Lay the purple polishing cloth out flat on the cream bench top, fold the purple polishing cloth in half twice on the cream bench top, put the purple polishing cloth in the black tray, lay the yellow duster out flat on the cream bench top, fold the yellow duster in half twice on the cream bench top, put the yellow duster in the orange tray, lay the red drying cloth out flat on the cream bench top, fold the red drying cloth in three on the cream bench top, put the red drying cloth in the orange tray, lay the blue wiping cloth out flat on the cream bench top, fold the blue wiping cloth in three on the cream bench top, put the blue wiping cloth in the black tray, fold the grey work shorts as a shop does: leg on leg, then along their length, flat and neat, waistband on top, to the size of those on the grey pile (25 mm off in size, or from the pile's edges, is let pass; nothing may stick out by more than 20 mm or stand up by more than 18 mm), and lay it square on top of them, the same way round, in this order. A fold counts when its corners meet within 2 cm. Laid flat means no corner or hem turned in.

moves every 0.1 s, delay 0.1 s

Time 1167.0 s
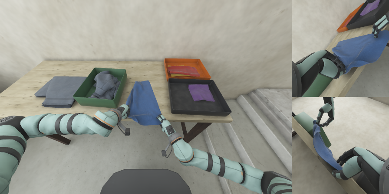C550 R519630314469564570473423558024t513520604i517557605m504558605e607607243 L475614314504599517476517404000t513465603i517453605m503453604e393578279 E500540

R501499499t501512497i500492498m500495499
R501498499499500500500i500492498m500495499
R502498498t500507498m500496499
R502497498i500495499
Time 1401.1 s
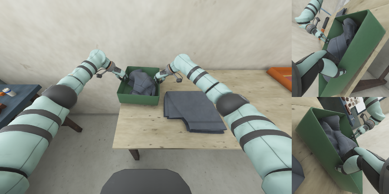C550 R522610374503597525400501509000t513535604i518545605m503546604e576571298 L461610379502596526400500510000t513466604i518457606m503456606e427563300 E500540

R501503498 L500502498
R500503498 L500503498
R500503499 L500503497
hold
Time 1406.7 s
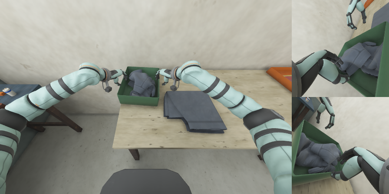C550 R521593358486595527437470572034t513516604i518563605m503563605e599577286 L466594357512595530443531424035t512485604i518437605m503437606e391570280 E500540

R499499493499509505500 L502499491499488495500
R499499495500507503500 L502499494500492496500
L501500497500495498500
hold
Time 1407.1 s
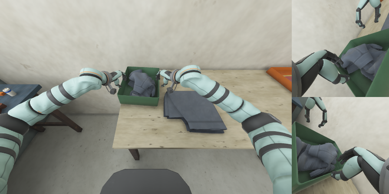C550 R520592355483594529450466580034t513516604i518563605m503563605e599580285 L466592354514594531461534415035t512485604i518437605m503437606e391574279 E500540

hold
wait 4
L501501500
hold
hold
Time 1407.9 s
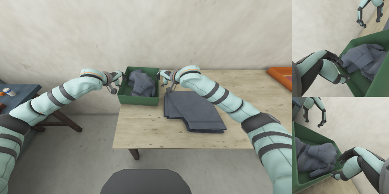C550 R520592355483594529451466580034t513516604i518563605m503563605e599580285 L467592354514594531462534414035t512485604i518437605m503437606e391574279 E500540

hold
R494502500499497498500t500494500i500505500m500505501 L496497495502500499500
R487503502499494496500t500489500i500511500m500511501 L490494490503500499500
R478504504498491493500t500484500i500515500m500515500 L484492487504500498500
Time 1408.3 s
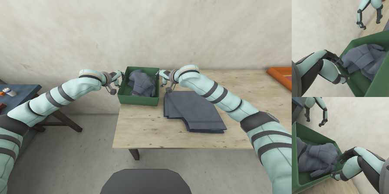C550 R518593356484595528448468579040t513513605i518566606m503566605e598580285 L465591353514593533463536415035t512485604i518437605m503437606e390574278 E500540

R472505505497488491500t500483500i500517500m501517500 L481490484506500497500
R470504506497487491500t500483499i500515499m501517500 L479489482506500497500
R471504506498487491500i500509498 L478488482506501498500
R471504506498487491500 L479488483506501498500
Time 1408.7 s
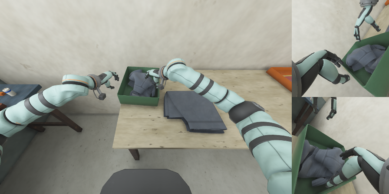C550 R505595359494598521429481567081t513491604i518588605m504588606e585574295 L456586345518589542464546419035t512485604i518437605m503437606e379571266 E500540

R471505506497487491500 L479489483506500497500
R471505506497487490500i500503499 L479489483506500497500
R472505506498488491500 L479489483506500497500
R478504505498490493500 L484491485505500498500
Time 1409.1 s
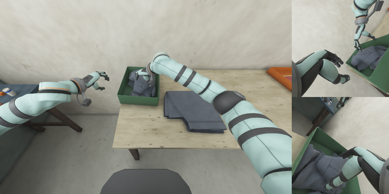C550 R494597361503599516416494554081t513489603i518587605m504590606e573569300 L447581339522584549466554423035t512485604i518437605m503437606e373567256 E500540

R485504503499493495500 L490494489504500499500
R493502502500496498500 L496497494
R499501500
hold
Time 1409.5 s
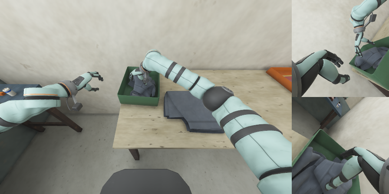C550 R488598363508599515411500546081t513489603i518589604m504590606e563566302 L444578336523582553466558426035t512485604i518437605m503437606e369564247 E500540

hold
hold
hold
R502503500
R502506500
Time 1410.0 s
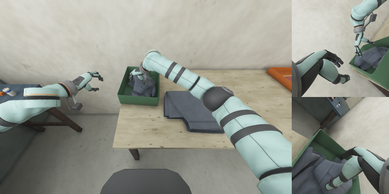C550 R488598363508598515411500546081t513489603i518589604m504590606e563566302 L444578336523582553467558425035t512485604i518437605m503437606e369564247 E500540

R501509500
R501512501
R501514501500501499500
R501514501
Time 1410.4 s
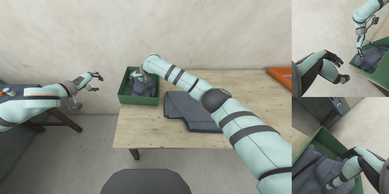C550 R489603364508598515411500546081t513489603i518589604m504590606e562568302 L444578336523582553467558425035t512485604i518437605m503437606e369564247 E500540

R501513501
R501513500
R501513500
R501513501
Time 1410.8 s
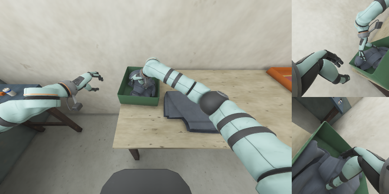C550 R489609364509598515412501547081t513489603i518589604m504590606e561571301 L444578336523582553467558425035t512485604i518437605m503437606e369564247 E500540

R501511501
R501507500
R501504499
hold
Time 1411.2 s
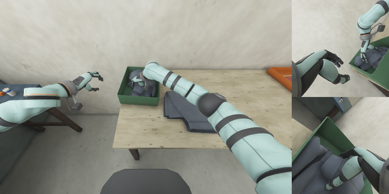C550 R489613365509598515412501547081t513489603i518589604m504590606e560573300 L444578336523582553467558425035t512485604i518437605m503437606e369564247 E500540

hold
hold
R501500499
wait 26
R501502499t500508502i500497501m500497500
R501504499t500514502i500491501m500491500
R501505499t500516501i500488501m500488500
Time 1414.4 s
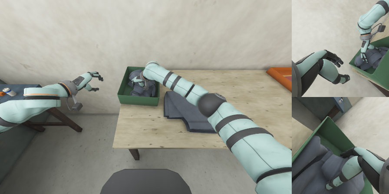C550 R489613365509598515412501547081t513491603i518588605m504589606e560573300 L444578336523582553467558425035t512485604i518437605m503437606e369564247 E500540

R501505499t500512500i500490500m500489500
Rt500509499i500491499m500489499
Rt500511500i500490500m500488500
Rt500514500i500489500m500488500
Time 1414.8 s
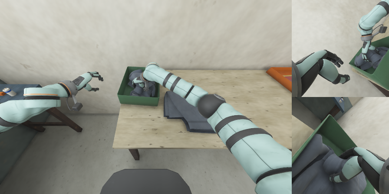C550 R489615365509598515412501547054t513507605i518574606m504575605e560574300 L444578336523582553467558425035t512485604i518437605m503437606e369564247 E500540

Rt500512500i500488500m500488500
Rt500510500i500488500m500488500
Rt500510500i500487500m499488500
Rt500509500i500493500m499488500
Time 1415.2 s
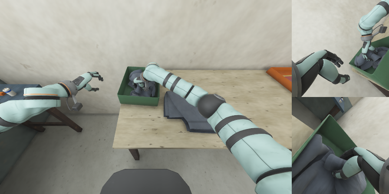C550 R489615365509598515412501547027t512521605i518560606m504561606e560574300 L444578336523582553467558425035t512485604i518437605m503437606e369564247 E500540

Rt500504499i500493499m500494499
Ri500497499m500498499
Rt501507498i500493498m500497498
Rt502513496i499491497m500495498
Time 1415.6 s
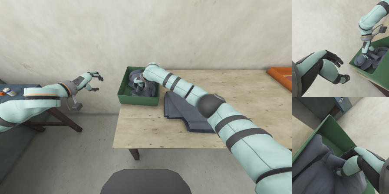C550 R489615365509598515412501547012t512527604i518551605m503552605e560574300 L444578336523582553467558425035t512485604i518437605m503437606e369564247 E500540

Rt502516495i499490497m501494498
hold
Ri500492497
Ri500491497
Rt501513495m500496498
Rm500495498
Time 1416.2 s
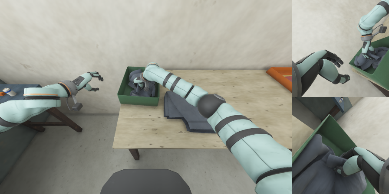C550 R489615365509598515412501547003t513532603i518546605m504549604e560574300 L444578336523582553467558425035t512485604i518437605m503437606e369564247 E500540

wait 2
R501496499500500501500
R501491499500501503500
R502486499499501504500
R503482499499501504500
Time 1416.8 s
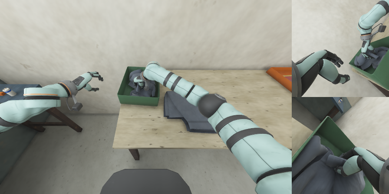C550 R489613365507599515412499547003t513532604i518546605m504549604e561573300 L444578336523582553467558425035t512485604i518437605m503437606e369564247 E500540

R503480500499502504500
R502481499498502505500
R502481499498502505500
R501480499498502505500
